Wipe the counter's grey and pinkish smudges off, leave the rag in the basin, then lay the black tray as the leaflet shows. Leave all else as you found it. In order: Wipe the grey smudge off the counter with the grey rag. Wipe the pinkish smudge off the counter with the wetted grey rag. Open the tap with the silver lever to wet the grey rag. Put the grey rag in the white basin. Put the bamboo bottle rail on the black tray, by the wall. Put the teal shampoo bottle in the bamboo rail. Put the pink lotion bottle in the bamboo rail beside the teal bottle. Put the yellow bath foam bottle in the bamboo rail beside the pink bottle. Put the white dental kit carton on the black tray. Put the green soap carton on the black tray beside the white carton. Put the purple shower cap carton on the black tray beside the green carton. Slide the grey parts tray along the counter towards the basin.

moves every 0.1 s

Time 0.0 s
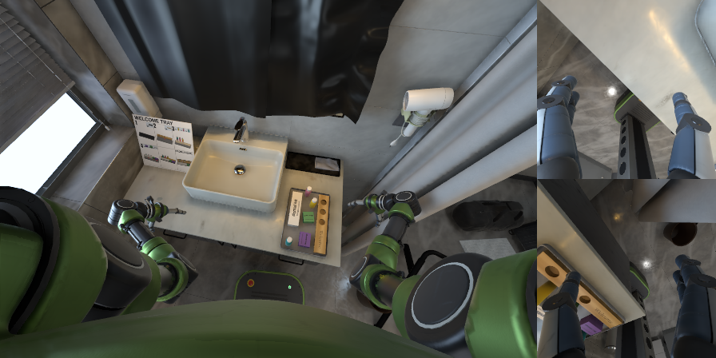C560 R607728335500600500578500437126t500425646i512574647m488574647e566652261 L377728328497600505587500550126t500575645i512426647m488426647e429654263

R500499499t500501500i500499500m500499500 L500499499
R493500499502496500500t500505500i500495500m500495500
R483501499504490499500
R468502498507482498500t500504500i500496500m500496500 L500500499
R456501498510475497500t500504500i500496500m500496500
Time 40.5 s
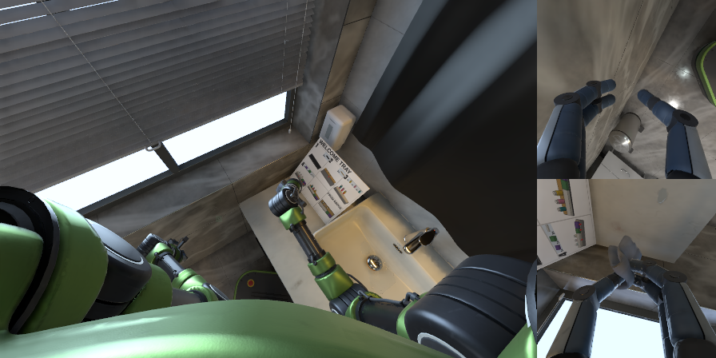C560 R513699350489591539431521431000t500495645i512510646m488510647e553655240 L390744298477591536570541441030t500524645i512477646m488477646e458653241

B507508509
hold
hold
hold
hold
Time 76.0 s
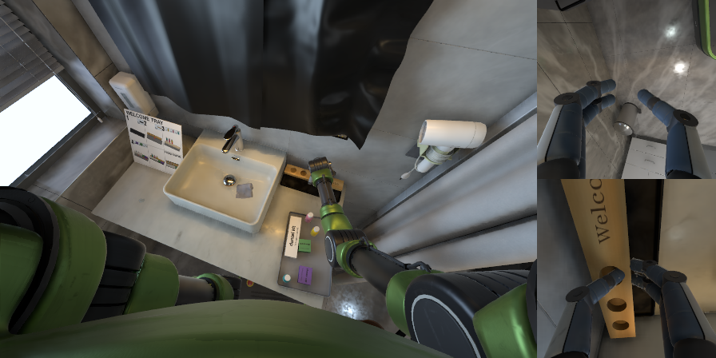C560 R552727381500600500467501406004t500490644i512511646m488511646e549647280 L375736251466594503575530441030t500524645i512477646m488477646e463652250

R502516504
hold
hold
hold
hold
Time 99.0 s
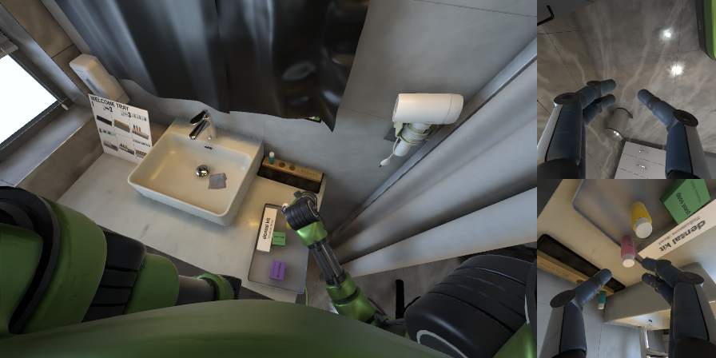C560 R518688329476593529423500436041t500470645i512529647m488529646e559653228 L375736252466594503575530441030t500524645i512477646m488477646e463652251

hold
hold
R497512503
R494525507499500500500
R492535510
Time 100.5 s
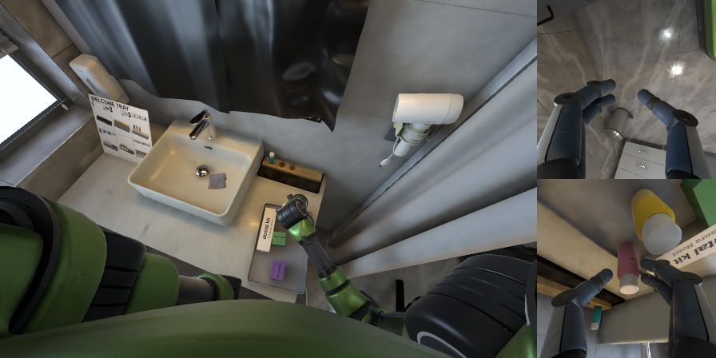C560 R513705334476593528423500436034t500474645i512525647m488525646e556654233 L375736252466594503575530441030t500524645i512477646m488477646e463652251

Rt500511497i500491497m500492498
Rt500505500i500496500m500496500
Rt500503501
Rt500496501i500503501m500498501
Rm500496501
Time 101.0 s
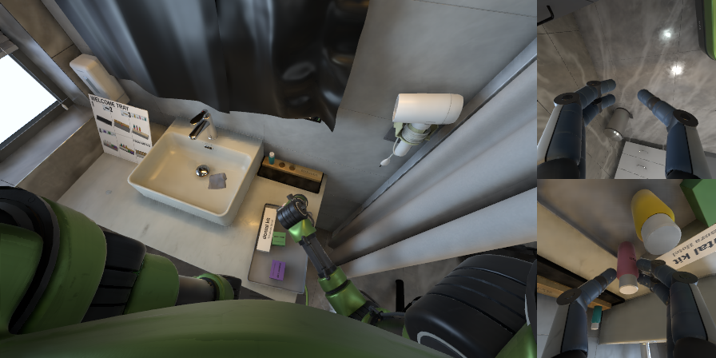C560 R513705334476593528423500436027t500477645i512522646m488521646e556654233 L375736252466594503575530441030t500524645i512477646m488477646e463652251

Rt500506498i500496499m500496499
Rt500518494i500486496m500489496
Rt500527489i500479493m500483493
R500493499t500525489i500480493m500481492
R500480499t500519493i500484495m500484494
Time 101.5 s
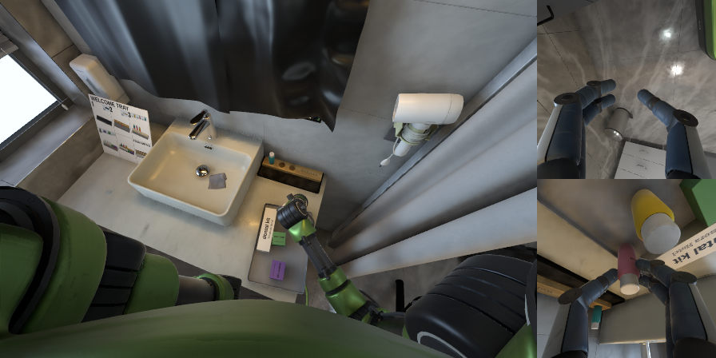C560 R513704334476593528423500436020t500482644i512520646m488519646e556654233 L375736251466594503575530441030t500524645i512477646m488477646e463652251

R499473510501504499500t500515495i500486496m500486495
R498476528502509498500t500514495i500487496m500487495
R497484549502513498500
R496492566502515498500t500514495i500488496m500488496
R497495575501515499500
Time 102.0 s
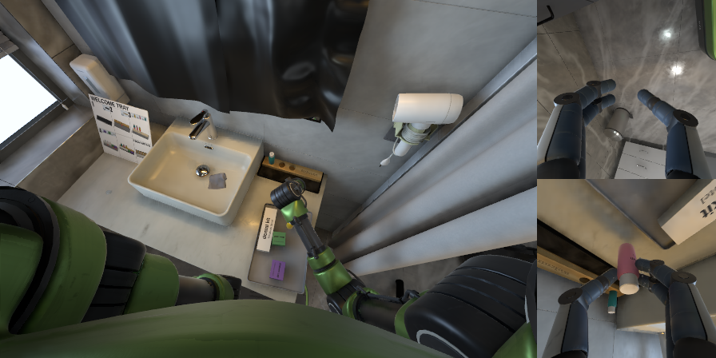C560 R512697352483593534415503448021t500481644i512520646m488519646e549655246 L375736252466594503575530441030t500524645i512477646m488477646e463652251

R497495578501514499500t500516494i500486495m500487495
R498494577500513500500t500518493i500485495m500485495
R499492576499513501500t500518492i500484494m500485494
R500493570498512501500
R500495562497512501500
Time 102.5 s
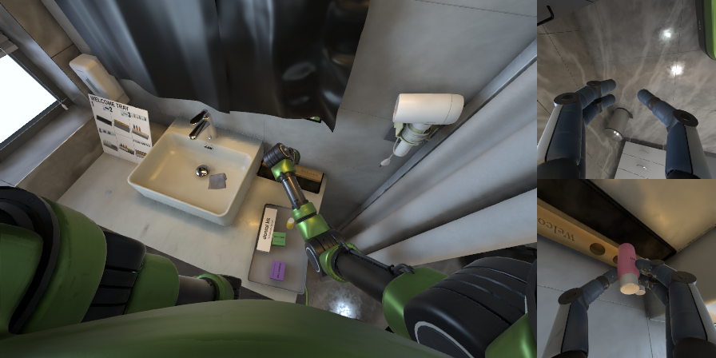C560 R512695385489593534406501466021t500482644i512520646m488519646e536647277 L375736251466594503575530441030t500524645i512477646m488477646e463652251

R501503546497509501500
R502511529498506501500
R503515513499503501500m500484494
R502510504
hold
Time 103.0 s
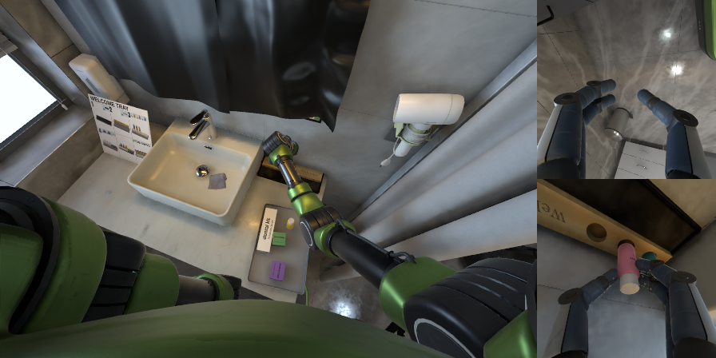C560 R512699396490594532404499473021t500482644i512520646m488519646e532638292 L375736251466594503575530441030t500524645i512477646m488477646e463652251

Rt500512496i500488496m500489496
hold
hold
R501501499
R501502499500500501500
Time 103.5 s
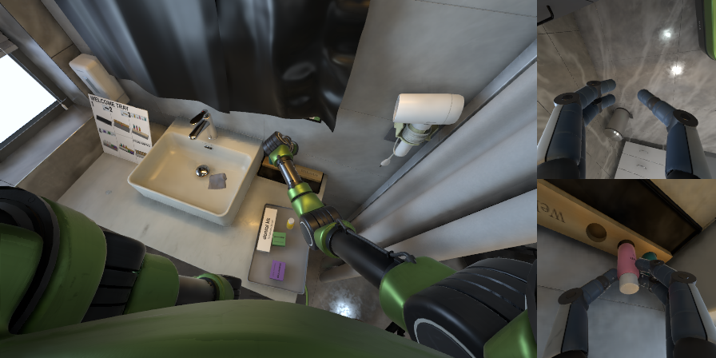C560 R512699396490594533404499473021t500481644i512520646m488519646e532638292 L375736251466594503575529441030t500524645i512477646m488477646e463652251

R501504499
R501505499
R501505499
R501505500
R501505500
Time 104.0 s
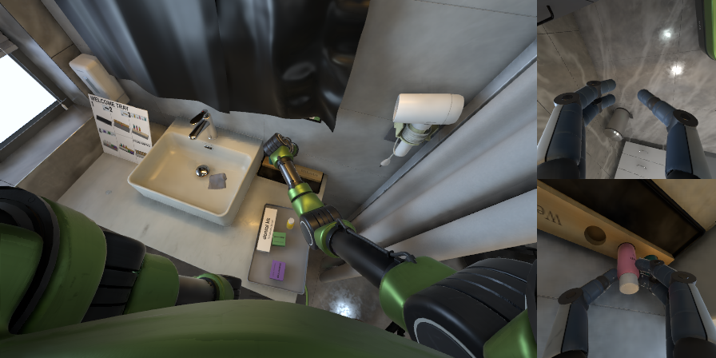C560 R512702396489594532404499473021t500481644i512520646m488519646e532638293 L375736251466594503575530441030t500524645i512477646m488477646e463652251

R501505499
R500505499
R500505499
R500504499
R501502499
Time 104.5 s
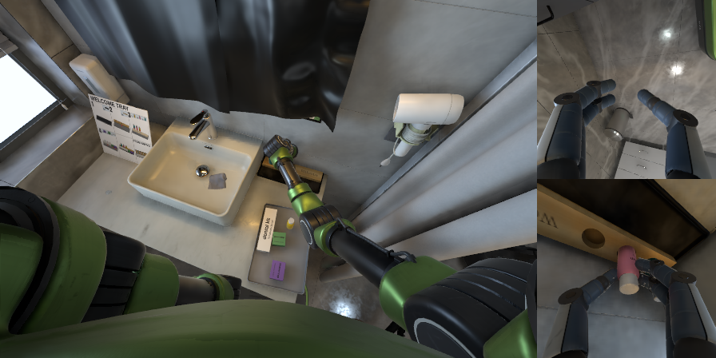C560 R512704396489594533404499473021t500481644i512520646m488519646e531638293 L375736251466594503575530441030t500524645i512477646m488477646e463652251

hold
Rt500514495i500487496m500488496
Rt500516494i500486495m500487495
Rt500518493i500484494m500485495
Rt500509497i500492498m500492498
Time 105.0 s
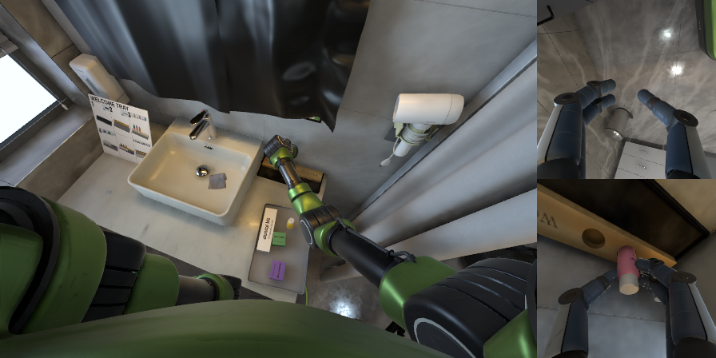C560 R512704396489594533404499473021t500481644i512520646m488519646e531638293 L375736251466594503575530441030t500524645i512477646m488477646e463652251

Rt500499500i500500501m500500501
Rt500498500i500502500m500502500
Rt500497500i500503500m500503500
Rt500497500i500504499m500504499
Rt500493500i500506500m500507500
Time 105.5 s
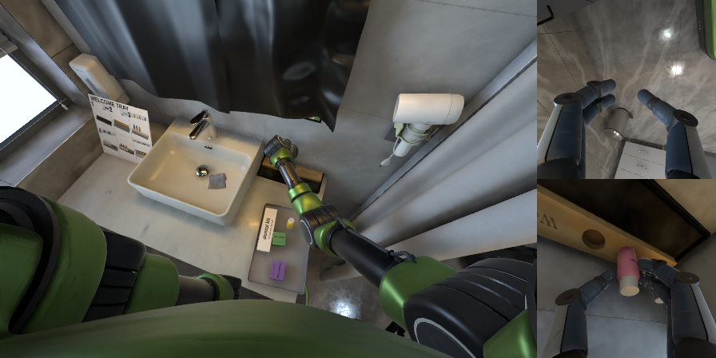C560 R512705396489594532404499473029t500477645i512524646m488523646e531638293 L375736251466594503575530441030t500524645i512477646m488477646e463652251

R500499499500500500500
Rt500495501
hold
Ri500501500
R501499499
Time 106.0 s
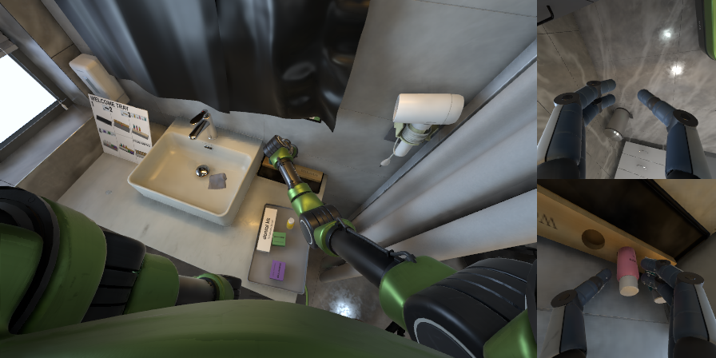C560 R512705396490594532404499473040t500471646i512528646m488528646e531638293 L375736251466594503575530441030t500524645i512477646m488477646e463652251

hold
hold
hold
hold
R501499499
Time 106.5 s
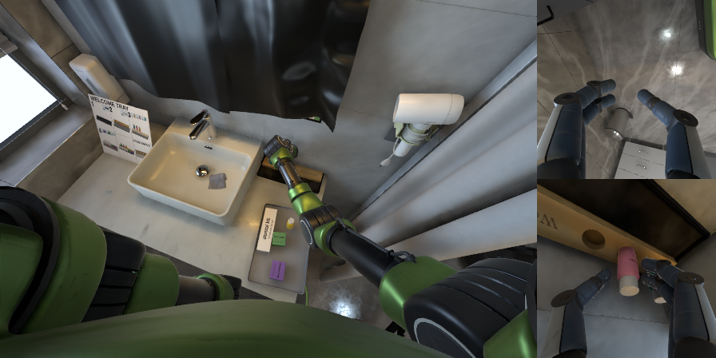C560 R512705396490594532404499473040t500471646i512528646m488528646e531638293 L375736251466594503575530441030t500524645i512477646m488477646e463652251

hold
hold
R502487495
R504475489
R505468477502498500500
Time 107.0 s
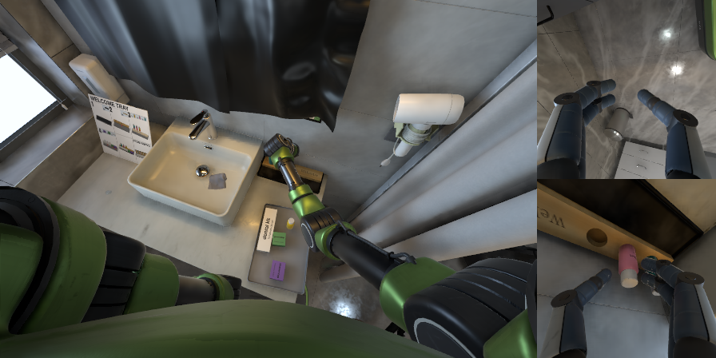C560 R513700394490594533404499473040t500471646i512528646m488528646e532639291 L375736251466594503575529441030t500524645i512477646m488477646e463652251

R505470464503497499500
R506480447503496499500
R506488434502496499500
R507495427501496500500
R507495425501496500500
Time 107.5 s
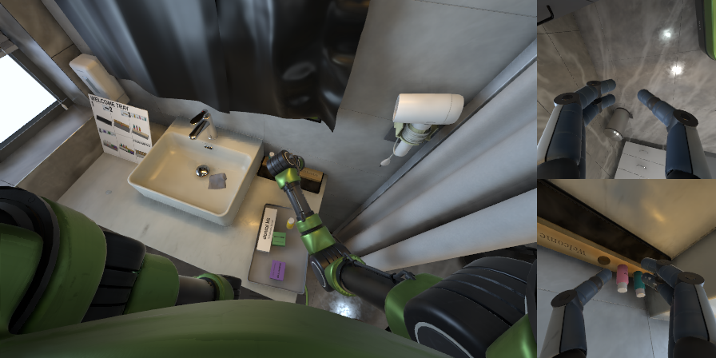C560 R515692370488593536405501468040t500471646i512528646m488528646e539650269 L375736251466594503575530441030t500524645i512477646m488477646e463652251

R508495425500497500500
R508494425500497500500
R509492425499497500500
R509490425499497500500
R509489426499497500500
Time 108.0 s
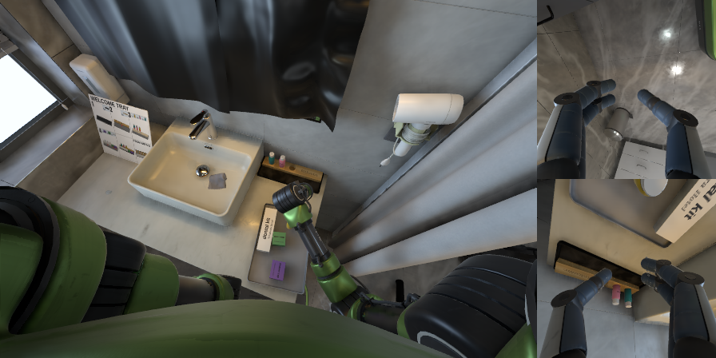C560 R519689337487593535407501463040t500471646i512528646m488528646e551655241 L375736251466594503575530441030t500524645i512477646m488477646e463652251

R509488427
R509489432499497500500
R508491441499497501500
R505500459499497501500
R502509477500497501500
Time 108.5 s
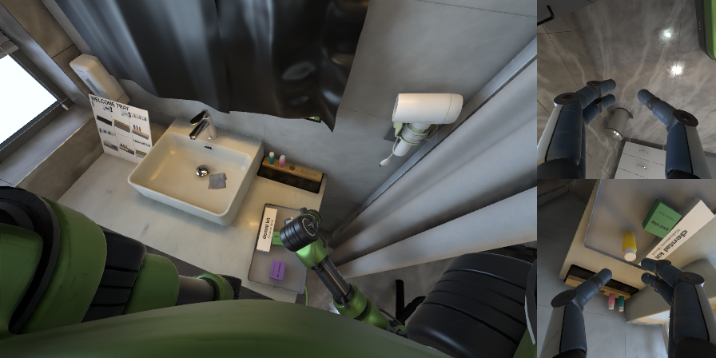C560 R522685313485593534409500460040t500471646i512528646m488528646e567651223 L375736252466594503575530441030t500524645i512477646m488477646e462652252

R500510491
hold
R499502500
hold
hold
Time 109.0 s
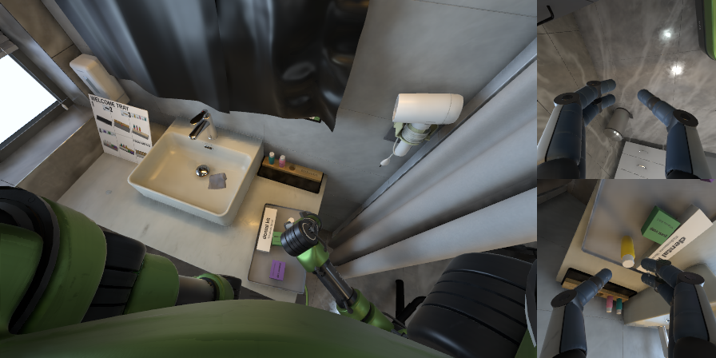C560 R522688311484593534409500458040t500471646i512528646m488528646e570650220 L375736252466594503575530441030t500524645i512477646m488477646e463652251

hold
hold
hold
R500500500
hold
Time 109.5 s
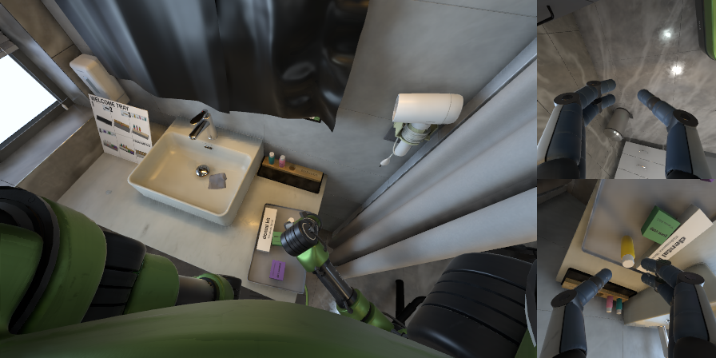C560 R522688312484593534409500458040t500471646i512528646m488528646e570650221 L375736252466594503575530441030t500524645i512477646m488477646e463652251

hold
R498509503t500498500i500502500m500502500
R496518507
R495527510499500499500
R494530511
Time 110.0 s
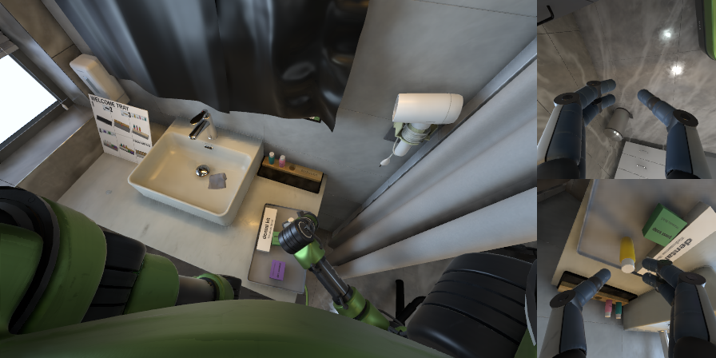C560 R520694314485593534409500458043t500469646i512530646m488530647e568651222 L375736252466594503575530441030t500524645i512477646m488477646e463652251

R495529510
R495525509
R497521507
R497517506
R498512504
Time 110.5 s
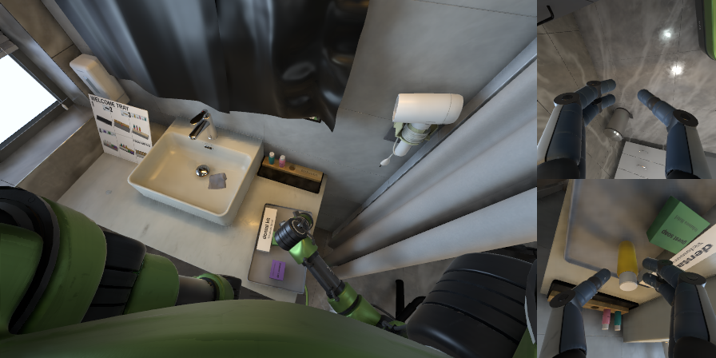C560 R518704318485593533409500458044t500469646i512530646m488530647e565652225 L375736252466594503575530441030t500524645i512477646m488477646e463652251

hold
R500501500
hold
hold
Rt500509500i500492500m500492500
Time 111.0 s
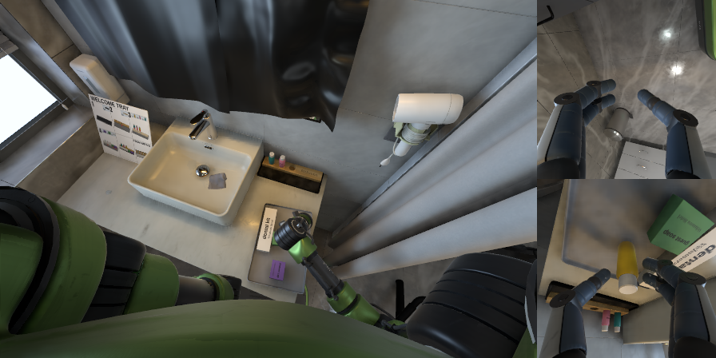C560 R518705318485593533409500458043t500469646i512530646m488529647e565652225 L375736252466594503575530441030t500524645i512477646m488477646e463652251

Rt500512500i500489500m500488500
Ri500489500
Rt500507498i500495499m500495499
Rt500515494i500489496m500489496
Rt500521490i500484494m500485494
